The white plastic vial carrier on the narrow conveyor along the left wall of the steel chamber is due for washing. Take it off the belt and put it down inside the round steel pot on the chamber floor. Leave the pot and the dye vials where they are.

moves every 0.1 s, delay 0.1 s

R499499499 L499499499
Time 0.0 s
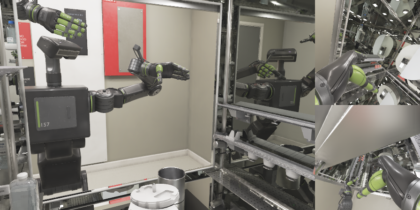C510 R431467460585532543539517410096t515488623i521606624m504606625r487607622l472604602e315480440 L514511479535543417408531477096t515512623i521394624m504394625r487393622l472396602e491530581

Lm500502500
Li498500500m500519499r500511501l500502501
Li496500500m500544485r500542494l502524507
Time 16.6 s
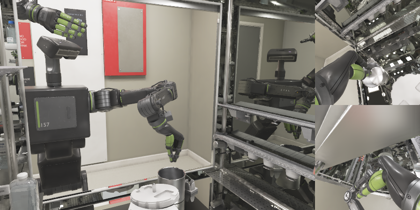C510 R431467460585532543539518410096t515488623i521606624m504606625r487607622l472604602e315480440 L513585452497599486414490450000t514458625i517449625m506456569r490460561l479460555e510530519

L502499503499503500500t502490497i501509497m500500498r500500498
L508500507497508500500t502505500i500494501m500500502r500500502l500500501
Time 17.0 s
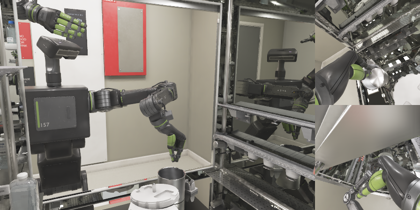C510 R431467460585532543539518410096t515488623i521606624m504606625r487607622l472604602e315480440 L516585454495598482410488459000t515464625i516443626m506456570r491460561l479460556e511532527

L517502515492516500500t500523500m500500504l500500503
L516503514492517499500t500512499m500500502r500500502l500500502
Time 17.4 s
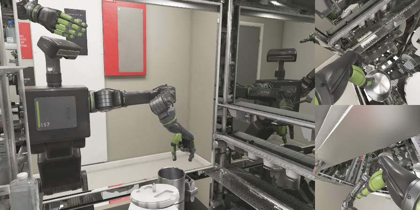C510 R431467460585532543539518410096t515488623i521606624m504606625r487607622l472604602e315480440 L523587459490596474403485482032t515485625i515420626m506456574r491460564l478461559e510537541

L514507512493517500500
L513507513493517500500
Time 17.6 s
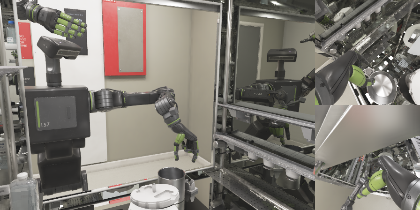C510 R431467460585532543539518410096t515488623i521606624m504606625r487607622l472604602e315480439 L527589462485594470401484498033t515487625i515420626m506456574r491460565l478461559e508542553

L512508512492516500500
L510509511492516500500
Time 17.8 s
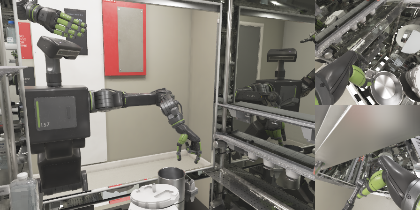C510 R431467460585532543539518410096t515488623i521606624m504606625r487607622l472604602e315480439 L529591464482592466402485512033t515487625i515420626m506456574r490460565l478461559e505544560

L509511511493517499500e487514524
L509511510493517499500
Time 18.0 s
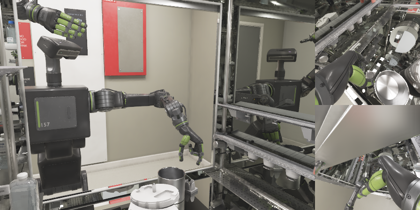C510 R431467460585532543539518410096t515488623i521606624m504606625r487607622l472604602e315480439 L531593466478591464403485521033t515487625i515420626m506456574r490460565l478461559e504546563

L508512509492517500500
L506513509493517500500
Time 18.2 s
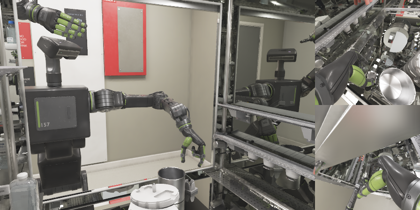C510 R431467460585532543539518410096t515488623i521606624m504606625r487607622l472604602e315480439 L533596468473588462408488538033t515487625i515420626m506456574r490460565l478461559e500549569

L506514509493517500500
L505514508493517500500
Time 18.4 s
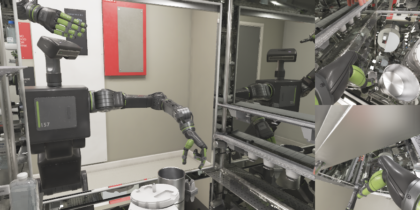C510 R431467460585532543539518410096t515488623i521606624m504606625r487607622l472604602e315480439 L535599470468586461414490550033t515487625i515420626m506456574r490460565l478461559e499550571

L504515507493517500500
L503516507493516499500
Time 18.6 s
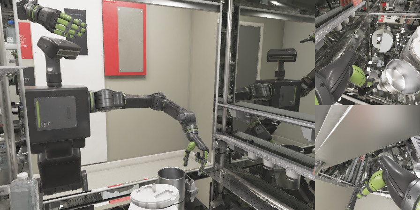C510 R431467460585532543539518410096t515488623i521606624m504606625r487607622l472604602e315480439 L536602471462584461421493561033t515487625i515420626m506456574r490460565l478461559e498551572

L502515505493515499500
L500512504494513500500
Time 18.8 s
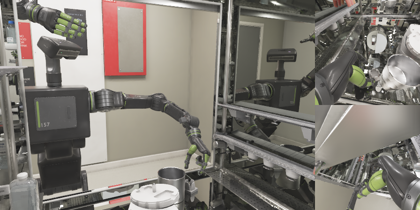C510 R431467460585532543539518410096t515488623i521606624m504606625r487607622l472604602e315480439 L536606472459582461428497570033t515487625i515420626m506456574r490460565l478461559e499551571

L500507502496508499500
L499503501498504499500
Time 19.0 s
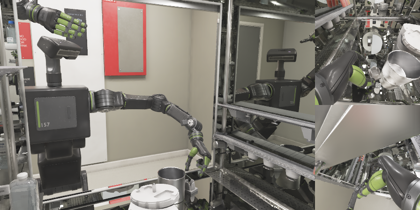C510 R431467460585532543539518410096t515488623i521606624m504606625r487607622l472604602e315480439 L537608473456581461432499574033t515487625i515420626m506456574r490460565l478461559e499552570

hold
hold
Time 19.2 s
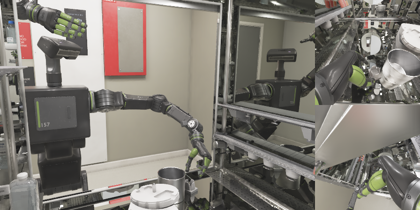C510 R431467460585532543539518410096t515488623i521606624m504606625r487607622l472604602e315480439 L537608473456581461434501575033t515487625i515420626m506456574r490460565l478461559e499552570

hold
L496506495500500501500e505494493
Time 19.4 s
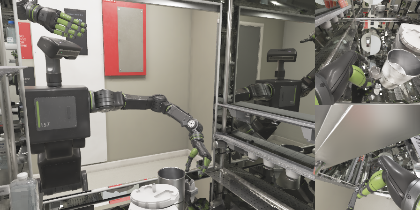C510 R431467460585532543539518410096t515488623i521606624m504606625r487607622l472604602e315480439 L537608473456581461434501575033t515487625i515420626m506456574r490460565l478461559e499552570

L493514490499501502500e508490488
L491517489e508492487
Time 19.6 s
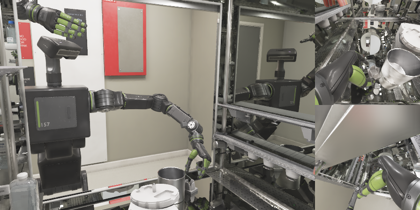C510 R431467460585532543539517410096t515488623i521606624m504606625r487607622l472604602e315480439 L535611471455580461434500575033t515487625i515420626m506456574r490460565l478461559e501550567

L491515490499500501500e507492489
L492511493
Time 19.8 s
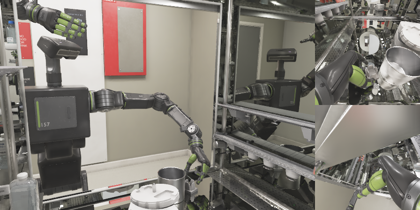C510 R431467460585532543539518410096t515488623i521606624m504606625r487607622l472604602e315480439 L534615468454579460434500576033t515487625i515420626m506456574r490460565l478461559e503548565

L494509495
L496504497
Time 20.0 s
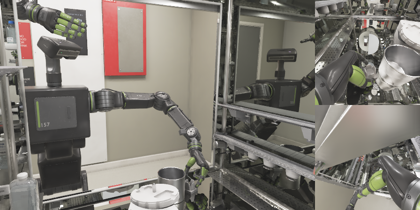C510 R431467460585532543539518410096t515488623i521606624m504606625r487607622l472604602e315480439 L532617467454579460434500575033t515487625i515420626m506456574r490460565l478461559e503548563

hold
hold
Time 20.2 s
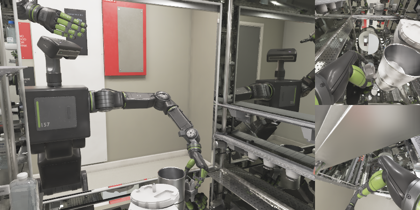C510 R431467460585532543539518410096t515488623i521606624m504606625r487607622l472604602e315480439 L532618467454579460434500575033t515487625i515420626m506456574r490460565l478461559e504548563

Lt500494500i500506500
hold
Li500506500
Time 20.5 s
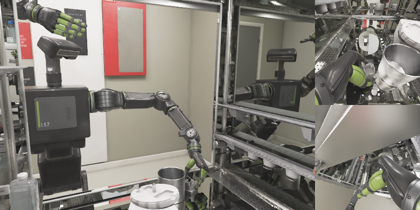C510 R431467460585532543539518410096t515488623i521606624m504606625r487607622l472604602e315480439 L532618467454579460434500575027t515483625i515424626m506456574r490460565l478461559e504548563

Lt500495500i500507500
Lt500495500i500507500
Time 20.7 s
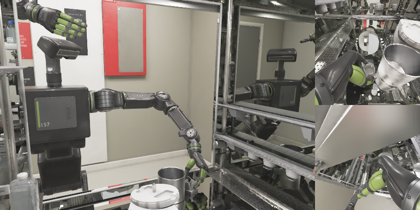C510 R431467460585532543539518410096t515488623i521606624m504606625r487607622l472604602e315480439 L532618467454579460434500575025t515482625i515425626m506456574r490460565l478461559e504548563

Lt500498499i501504499
Lt500494499i501508498m500500499r500500499l501500499
